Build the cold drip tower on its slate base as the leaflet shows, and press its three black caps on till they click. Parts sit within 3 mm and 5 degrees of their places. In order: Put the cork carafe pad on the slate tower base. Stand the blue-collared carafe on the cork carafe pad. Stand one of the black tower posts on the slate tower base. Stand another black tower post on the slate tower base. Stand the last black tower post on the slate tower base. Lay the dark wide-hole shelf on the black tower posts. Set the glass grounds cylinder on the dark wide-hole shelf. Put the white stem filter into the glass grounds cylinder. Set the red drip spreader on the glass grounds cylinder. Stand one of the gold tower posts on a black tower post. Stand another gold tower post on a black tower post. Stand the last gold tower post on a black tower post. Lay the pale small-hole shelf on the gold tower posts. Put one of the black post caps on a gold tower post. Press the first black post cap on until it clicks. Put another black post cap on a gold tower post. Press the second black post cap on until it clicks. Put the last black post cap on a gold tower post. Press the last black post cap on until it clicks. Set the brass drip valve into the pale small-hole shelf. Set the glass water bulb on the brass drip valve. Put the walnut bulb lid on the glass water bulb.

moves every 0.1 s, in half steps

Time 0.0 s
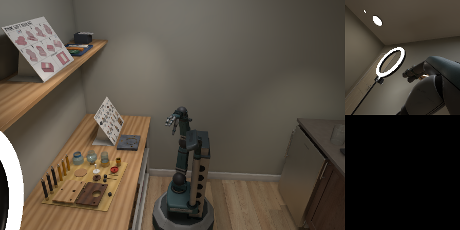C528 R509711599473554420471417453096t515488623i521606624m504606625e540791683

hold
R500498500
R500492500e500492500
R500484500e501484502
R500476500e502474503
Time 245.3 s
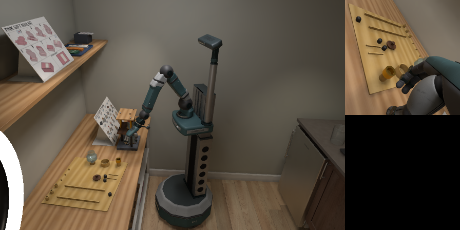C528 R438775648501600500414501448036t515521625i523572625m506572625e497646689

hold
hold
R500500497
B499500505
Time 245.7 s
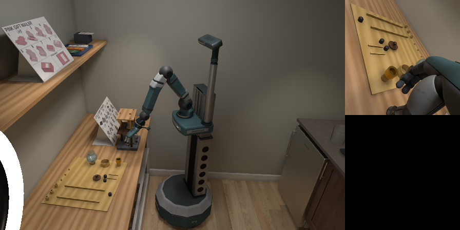C528 R438776647501600500415500448036t515521625i523572625m506572625e497646688

R500500500 B496500515
B493500528
R503498500 B491500539
B489499549
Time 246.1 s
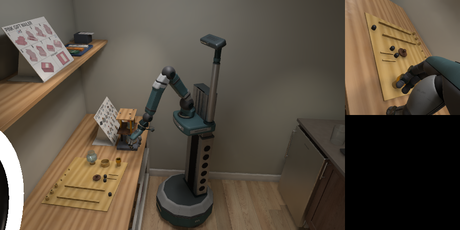C528 R448776639501600500420500441036t515521625i523572625m506572625e501646685

B487499558
R502500499 B485499565
B484499571
B482499576
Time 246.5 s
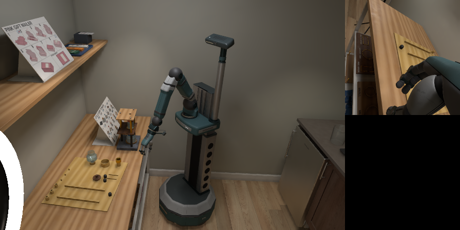C528 R468776624501600500431500428036t515521625i523572625m506572625e514646679

B481499579
B481498581
B482498582
B482498579
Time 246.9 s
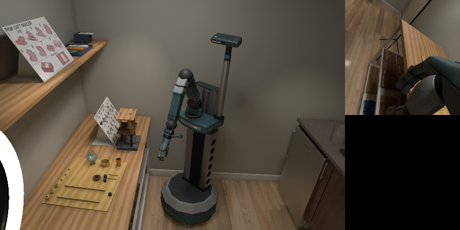C528 R504776609501600500452500412036t515521625i523572625m506572625e531646674

B482499575
B483499569
B485499564
B488499556
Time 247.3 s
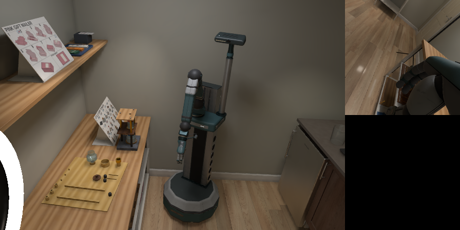C528 R532776605501600500471500404036t515521625i523572625m506572625e547646674

B490499547
B491499536
R498500501 B494499525
B497499514
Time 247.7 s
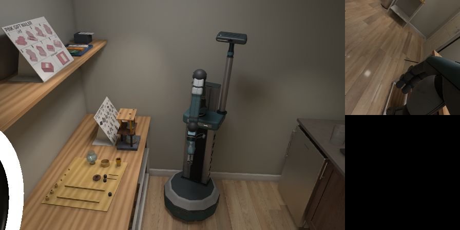C528 R546776605500600500480500402036t515521625i523572625m506572625e555646676

R497500500
hold
hold
hold
hold
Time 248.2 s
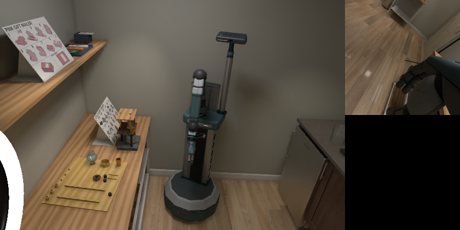C528 R547776605501600500481500402036t515521625i523572625m506572625e556646676

B502500501
B509500503
B520500507
B532500512
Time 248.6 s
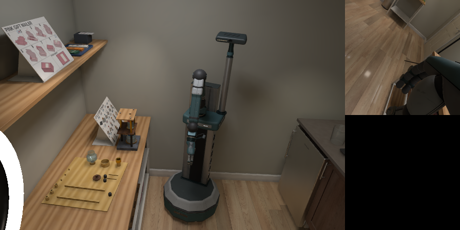C528 R545776602500600500481500402036t515521625i523572625m506572625e555646672

B542501518
B550501521
B557502521
B563502522
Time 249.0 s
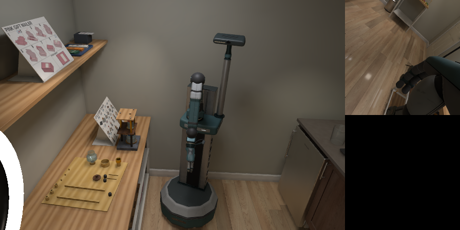C528 R544776585500600500485500401036t515521625i523572625m506572625e550646653

B567502523
B569502522
B568502522
B564502520
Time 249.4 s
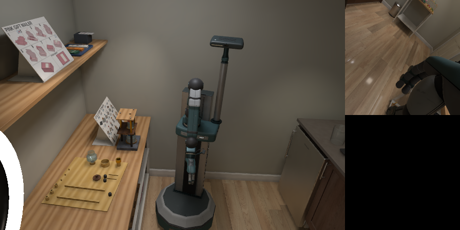C528 R544776557501600500492500400036t515521625i523572625m506572625e545646625

B559502518
B554501516
B547501513
B536501511
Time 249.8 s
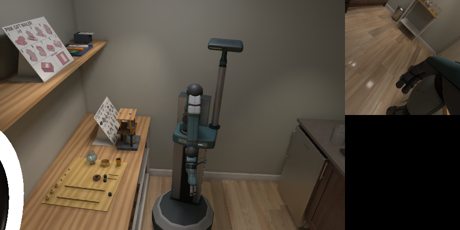C528 R544776533500600500497500400036t515521625i523572625m506572625e541646602

B525501508
B514501504
B505501499
B501501492
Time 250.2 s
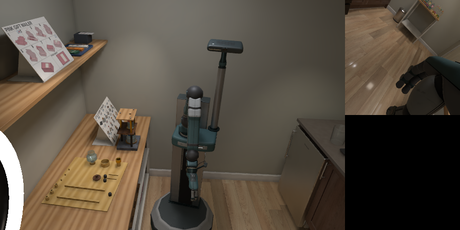C528 R545776523500600501499501400036t515521625i523572625m506572625e541646595

B502501483
B504501474
R498502497 B505500465
R497500500 B506500456
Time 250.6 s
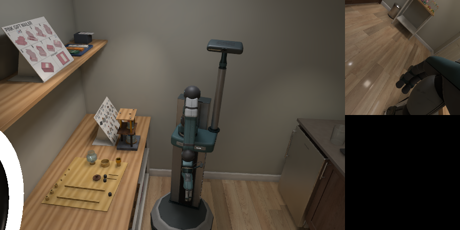C528 R537776523500600500494500400036t515521625i523572625m506572625e536646594

B507500449
B508500443
B509500436
R498500501 B510500430
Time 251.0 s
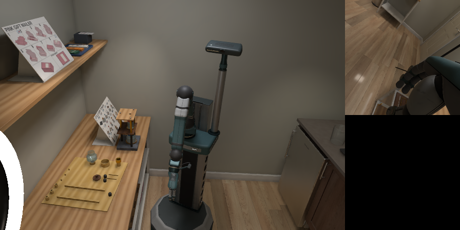C528 R512776523500600500476500403036t515521625i523572625m506572625e525646593

B511500424
B511500420
B512500417
B512500414
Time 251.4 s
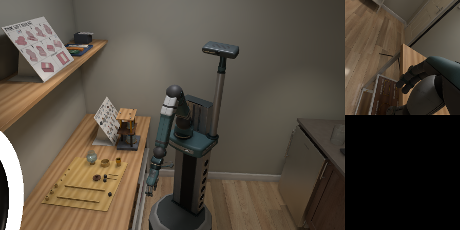C528 R481776529500600500455500411036t515521625i523572625m506572625e510646595

R497500500 B512500413
B512499412
B513499414
B512500416
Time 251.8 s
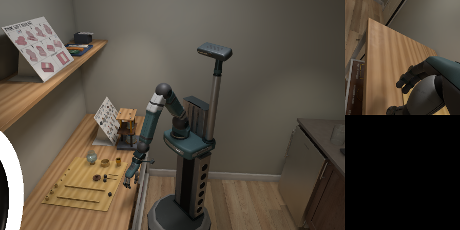C528 R453776542500600500437500423036t515521625i523572625m506572625e493646600

B511500420
B511500423
B511500428
R500500500 B510500434
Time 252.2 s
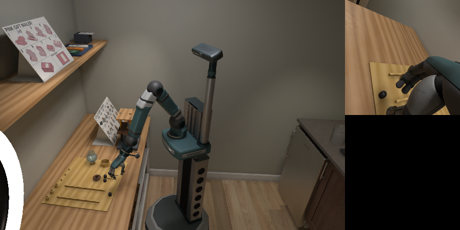C528 R426776563500600500419500441036t515521625i523572625m506572625e481646609

B508500441
B507500449
B506500457
R500500500 B506500466
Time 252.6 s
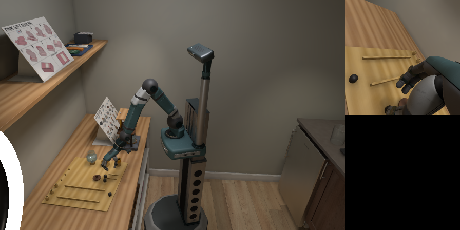C528 R412776579500600500411500454036t515521625i523572625m506572625e474646616

B504500475
R502500499 B503500485
hold
R502500499
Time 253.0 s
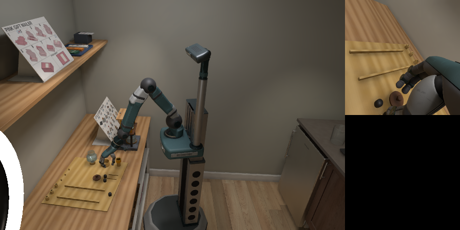C528 R408776585501600500409500458036t515521625i523572625m506572625e471646619

hold
hold
hold
R504508479500496500500 B500500500
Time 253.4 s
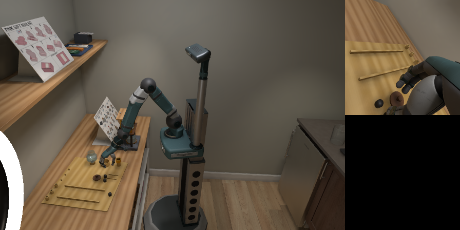C528 R408776585501600500409500458036t515521625i523572625m506572625e471646619

R509518456500490500500
R516530431500484500500
R521540414500480500500
R523548408500478500500
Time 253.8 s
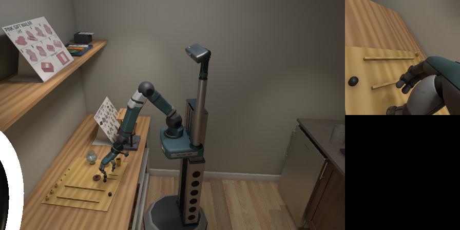C528 R411782572501600500414501449036t515521625i523572625m506572625e468651611

R522554409498480501500
R520556417498482501500
R517554430498484501500
R512546453
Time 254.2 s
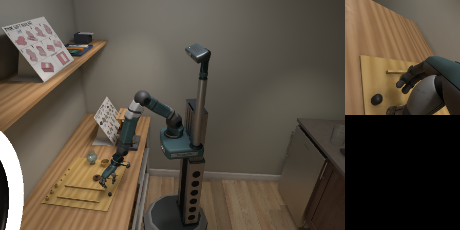C528 R414793555500600500422500438036t515521625i523572625m506572625e464661599

R509538478500496500500
R502520493
R502506499
hold
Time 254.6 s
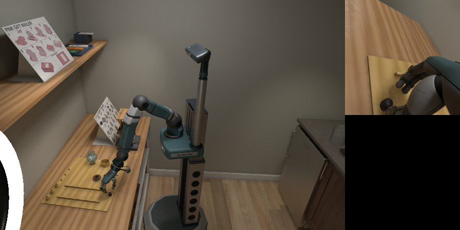C528 R415799552500600500423500436036t515521625i523572625m506572625e462665596

hold
R498512501
R500526503
R500534503
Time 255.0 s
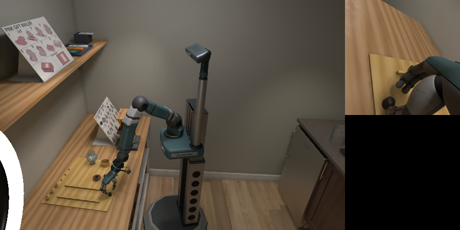C528 R415801553500600500423500436036t515521625i523572625m506572625e461667595

R500532503
R501528502
R501524502
R500514500
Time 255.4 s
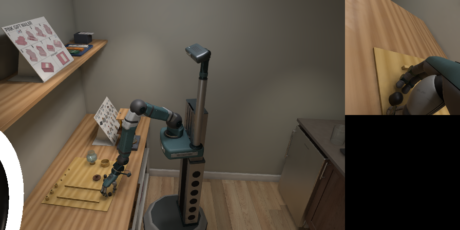C528 R415807553500600500423500436036t515521625i523572625m506572625e458672593

hold
hold
R500498500t500506500i500496500m500496500
hold
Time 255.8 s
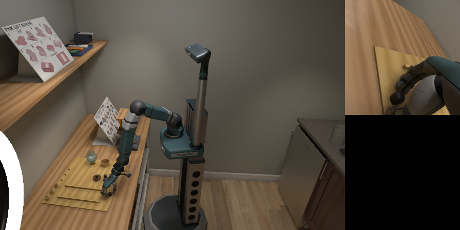C528 R415808553500600500423500436031t515524625i523570625m506570625e458672593

Rt500506500m500496500
Rt500505500i500496500m500496500
Rt500505500m500496500
Rt500504500i500496500m500496500
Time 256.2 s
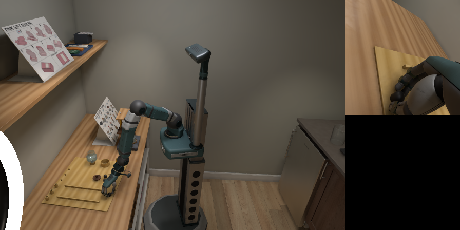C528 R415808553500600500423500436020t515531625i523566625m506565625e458672593

Rt500505500i500496500m500495500
Rt499500500m500500501
Ri500496501m500501500
Rt500504499i501500500m500498499
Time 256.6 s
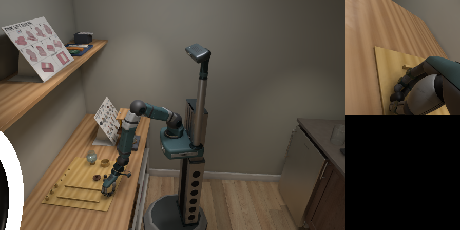C528 R415808553500600500423500436018t515531625i524563626m506564626e458672593

Rt501510497i500499499m500495498
hold
Ri499497499
Rt501508498i499496499m500495498
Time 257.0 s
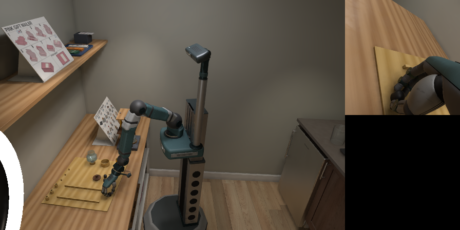C528 R415808553500600500423500436015t515533624i524564625m506564625e458672593

hold
hold
R500478507500502500500t501509498
R499456518500504500500
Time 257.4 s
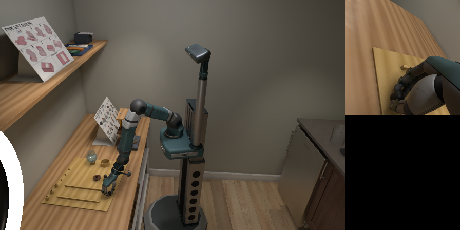C528 R415805554500600500422500437015t516533624i524563625m507563625e458671593

R497444550500510500500
R494442579500516500500
R494440595500518500500t501509497i499496499m500494498
R493440598500520500500t501510497i499495499
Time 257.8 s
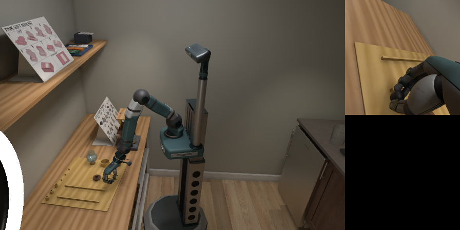C528 R415793570500600500416500446015t516533624i524563625m507563625e462659604

R493440600500520500500t501511497
R491440602502522499500
R491440602502522499500i499495498
R493440600502522499500
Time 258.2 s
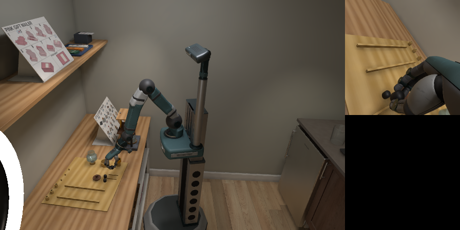C528 R414780590500600499408500460015t516534624i524563625m507563625e469648618

R493438600500524500500
R492438599500524500500
R493436600502524499500
R491436602502524499500
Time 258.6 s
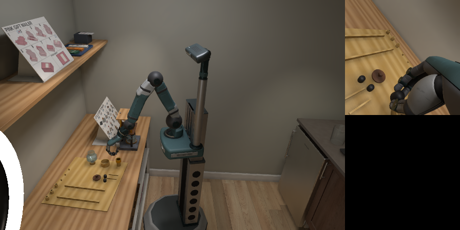C528 R413768607500600499403500475015t516534624i524563625m507563625e481639630

R491434602502526499500
R493434600500526500500
R493434600500526500500
R493434600502526499500
